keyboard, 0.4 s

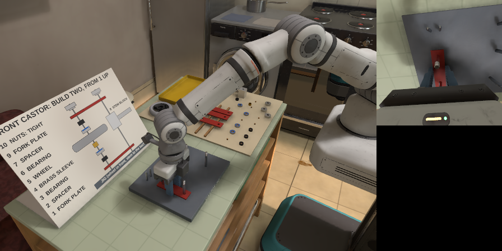R -47 625 547, 0 100 0, 51 0 86, 29. Camera 1453, 0 59 81, 100 1 0

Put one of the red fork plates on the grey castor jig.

> a1 z13
